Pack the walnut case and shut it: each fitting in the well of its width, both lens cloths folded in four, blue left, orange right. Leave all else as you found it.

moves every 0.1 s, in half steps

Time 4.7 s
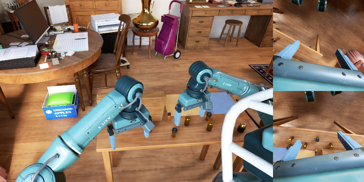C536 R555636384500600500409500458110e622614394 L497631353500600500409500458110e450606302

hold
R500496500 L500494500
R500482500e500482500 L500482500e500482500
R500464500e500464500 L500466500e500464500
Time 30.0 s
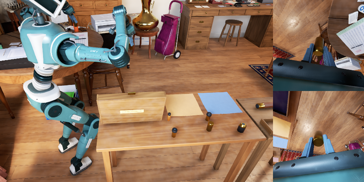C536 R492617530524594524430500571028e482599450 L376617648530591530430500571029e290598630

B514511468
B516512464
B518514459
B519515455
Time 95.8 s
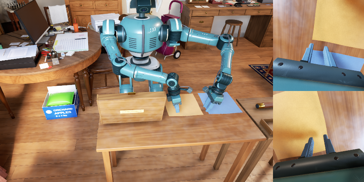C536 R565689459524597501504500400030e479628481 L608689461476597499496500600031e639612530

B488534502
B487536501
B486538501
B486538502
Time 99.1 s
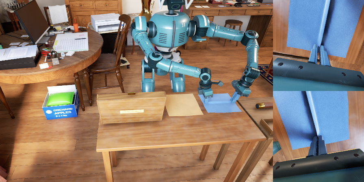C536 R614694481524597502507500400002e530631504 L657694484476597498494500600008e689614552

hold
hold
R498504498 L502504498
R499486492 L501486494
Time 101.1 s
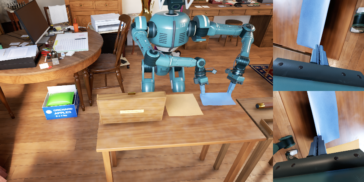C536 R612689498526594476506474404002e524625500 L656689501478594473494526596002e695611579

R496524530490500501500 L497522532490500501500
R497514518494500501500 L499514520494500501500
R498508512496500499514 L500510514496500499514
R499502506 L501504508
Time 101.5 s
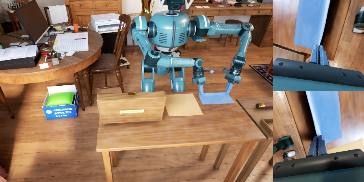C536 R612692502526592472506469405008e526627501 L656692505478592469493531595008e695610584

R499498504500500500522 L499498504498500500522
R500496502 L500496502
R502492502 L500492502
R497476504 L498476502
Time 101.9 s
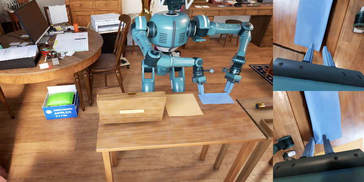C536 R612691502526592472506469405026e526626501 L655690505478592468493531595026e695610586

R490460503 L490460501502500500500
R459462488504500501500 L461462490506502501500
R428474469512500502500 L427474475512502500500
R409490459516500502505 L406488462516500500505e497510396
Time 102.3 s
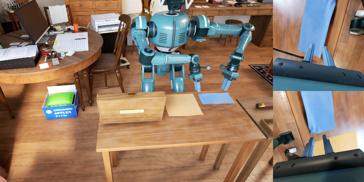C536 R601684499526594477506474404026e517622498 L645684502478594474494526596026e695610581

R405498460516500500500 L403496458516500500500e488506383
R403500460514500500500 L405500458514500502500
R401498458514500502500 L405502458514500502500
R405496456514500502500 L403502456514500502500
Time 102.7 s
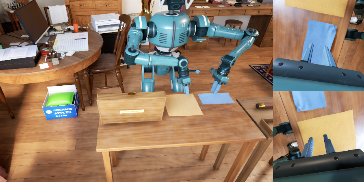C536 R581683490525596487506485401031e495621497 L625684493477596484494515599031e691612556

R408498454514500502500 L404500454514500500500
R408500454516500502503 L406498454514500500503e438500394
R407502456516500502500 L407500456514500502500
R419508460514500502497 L419506462512500502500
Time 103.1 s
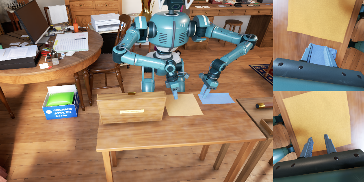C536 R561683481524597497507495400034e477620501 L605684484476597495494504600034e678613533

R432518468512500502500 L432514468512500502496
R455524477 L456522480
R475526488 L475526488
R492522497 L491522495
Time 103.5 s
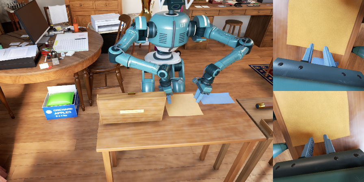C536 R553688477524597501507500400030e471622504 L596688480476597499494500600030e668616524

R496516497500502500500 L498514498
R498510498 L502508498
R498504500
L500500500
hold
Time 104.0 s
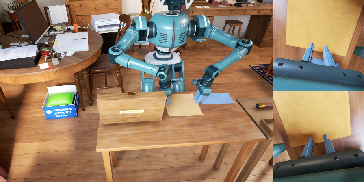C536 R552690477524597501506500400030e471623504 L596690480476597499494500600030e668617524

hold
hold
R502512500 L500512500
R502534500500498500500 L500532500
R504540503 L498540500
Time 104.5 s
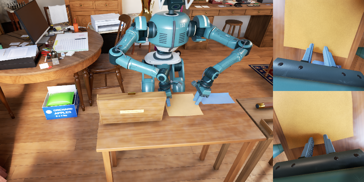C536 R553694477524597501507500400030e472624504 L596694480476597499494500600030e667619524

R504524501 L498526500
R502516502502500500490 L500516500500500500490
R500512500502500500490 L500512498502500500490
R498510498500500500490 L503510496502500500490
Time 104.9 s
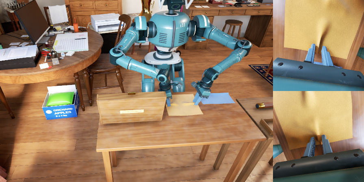C536 R553694476524597501507500400017e472625504 L596694480475597499494500600017e667620523

R497510495 L503508496500500498492
R499508496500500500492 L502508498500500498492
R499508496 L503508496
R499508496
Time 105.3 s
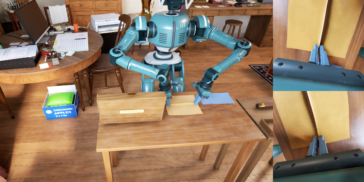C536 R553694476525597501507499400006e472625504 L596694479476597499494500600006e666620523

R499506496502500502495 L503506496500498500500
L503506496500498500495
hold
R498506500500500500500
hold
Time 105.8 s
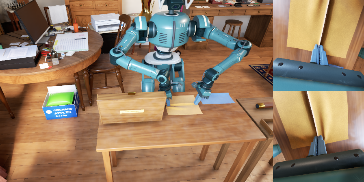C536 R553694475524597502507500400002e473625504 L596694479476597498493500600002e666620523

hold
R499484496 L501486494
R500460488 L501462490
R503434478 L501436482
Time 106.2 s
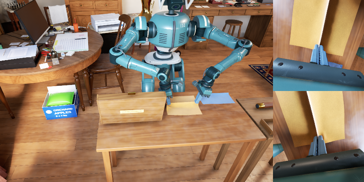C536 R553688474524597502507500400002e472623504 L596689477476597498493500600002e667618523

R504424474 L502422474
R503424464 L503420462
R502432460 L504428458
R502448472 L502446470
